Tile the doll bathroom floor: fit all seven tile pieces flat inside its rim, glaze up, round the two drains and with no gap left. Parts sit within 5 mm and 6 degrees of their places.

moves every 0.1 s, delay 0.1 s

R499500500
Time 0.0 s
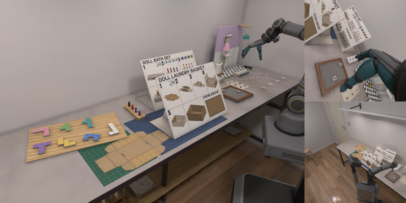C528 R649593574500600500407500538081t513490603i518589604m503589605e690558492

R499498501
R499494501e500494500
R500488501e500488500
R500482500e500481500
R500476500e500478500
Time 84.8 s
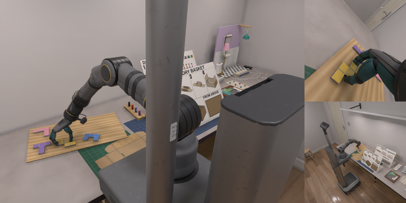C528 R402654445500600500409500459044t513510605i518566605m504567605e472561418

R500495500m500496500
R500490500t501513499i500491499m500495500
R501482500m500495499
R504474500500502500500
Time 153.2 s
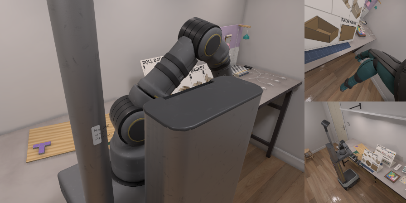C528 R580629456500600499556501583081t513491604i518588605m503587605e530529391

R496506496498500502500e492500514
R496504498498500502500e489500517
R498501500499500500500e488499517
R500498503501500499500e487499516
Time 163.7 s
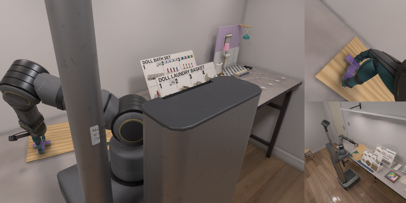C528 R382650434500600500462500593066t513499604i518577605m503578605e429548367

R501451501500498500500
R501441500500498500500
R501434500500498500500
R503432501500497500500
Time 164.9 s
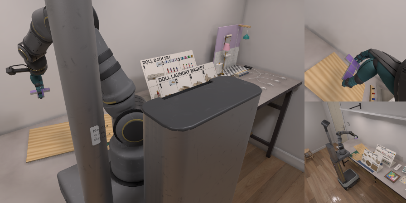C528 R395586443500600500454500589066t513499605i518577605m503578605e465514370

R538448524500498500500
R535452523500497499500
R529460520
R519475513
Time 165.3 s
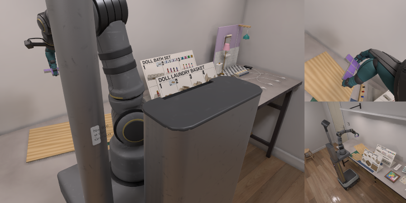C528 R409568451500600500451500587066t513499605i518577605m503578605e478511374

R508489506
R502497502500500500500
hold
hold
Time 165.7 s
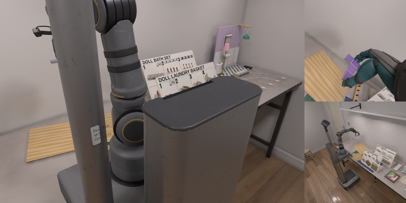C528 R412563454500600500451500587066t513499605i518577605m503578605e479511374

hold
hold
hold
R499501501
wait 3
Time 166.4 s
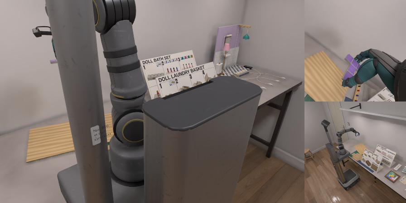C528 R412564454500600501451500587066t513499605i518577605m503578605e478511374

hold
B500498500
B499493500
B498487500
R502499501 B498482500
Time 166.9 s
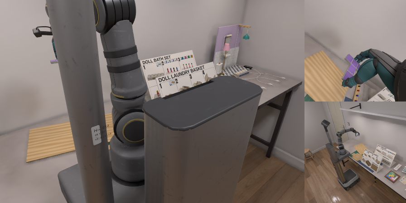C528 R413564455500600501451500587066t513499605i518577605m503578605e481511376

B498477500
B497472500
B496468500
B495463500
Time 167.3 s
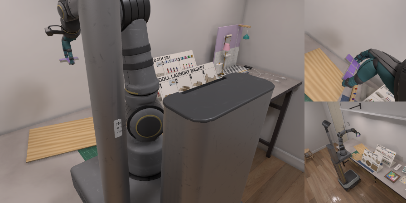C528 R422564460500600500451500587066t513499605i518577605m503578605e491511382

B495458500
B494454500
B494450500
B494446500
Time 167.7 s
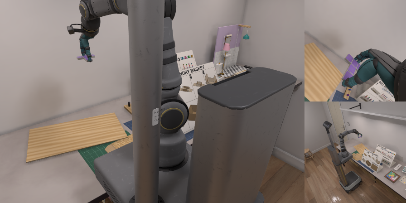C528 R438564470500600500451500587066t513499605i518577605m503578605e508511392

B493443500
B492440500
B492437500
B492434500
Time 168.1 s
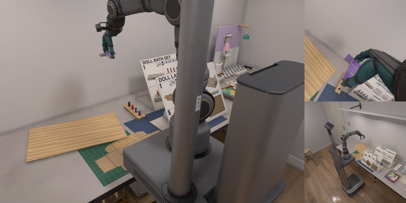C528 R460564483500600501451500587066t513499605i518577605m503578605e530511406

B492432501
B492430501
B492428500
B491427500
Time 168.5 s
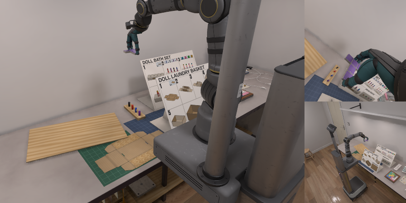C528 R485564499500600501451500587066t513499605i518577605m503578605e556511422

B491426500
Rt502515501i499491500 B491425500
B491425500
B491426500
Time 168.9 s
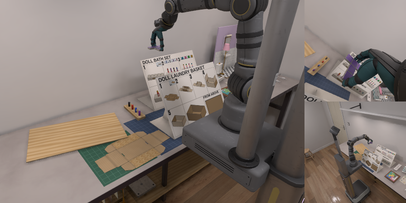C528 R513564517500600500451500587066t514499605i518577605m503578605e583511439

B491427500
B491428500
Rt499514501 B492429500
B492430500
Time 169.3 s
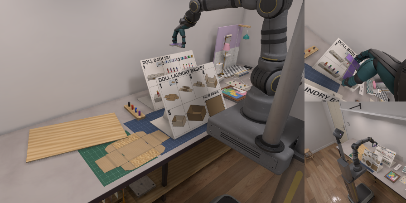C528 R540564534500600500451500587066t514499605i517578605m503578605e610511456

B492432500
B492435500
B492438501
B493441501
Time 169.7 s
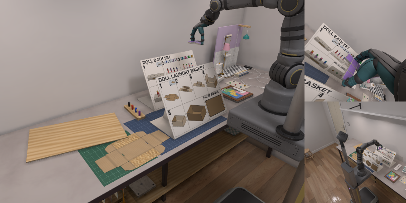C528 R565564549500600500451500587066t513499605i517577605m503578605e634511471

B494444500
B494448500
B494451500
B494455500
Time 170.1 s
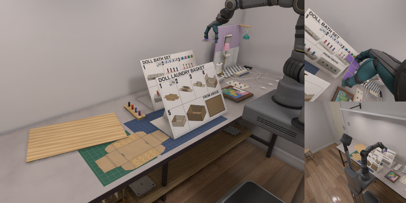C528 R585564562500600500451500587066t513499605i517577605m503578605e654511484

B495460500
B496465500
B496470500
B497474500
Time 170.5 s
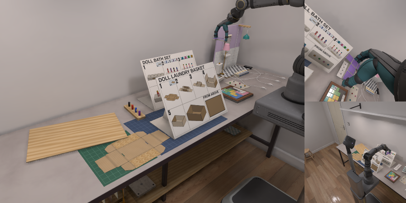C528 R599564571500600500451500587066t513499605i517577605m503578605e667511492

B498479500
B498484500
Rt499515501m501495500 B498490500
B499495500
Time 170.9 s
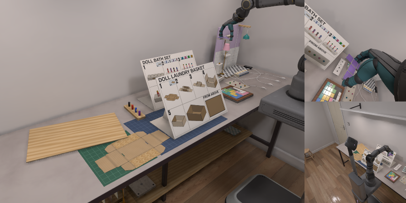C528 R606564575500600500451500587066t513499605i517577605m503578605e674511496

hold
hold
hold
hold
